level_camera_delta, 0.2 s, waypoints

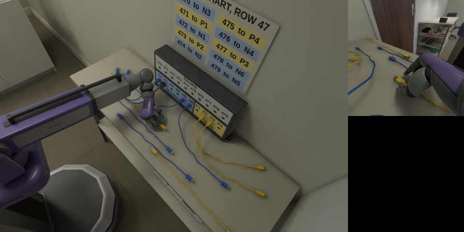R -20 845 532, 58 77 -28, -43 -1 -90, 8, tips 16 28 122, 15 67 123, 6 37 87, -8 31 78, -18 32 70. Base. Camera 873, 4 82 56, 100 -5 0

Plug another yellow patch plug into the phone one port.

R507514497500500500492t500506499i501492499m500499497r500499498l501500499 B500500500
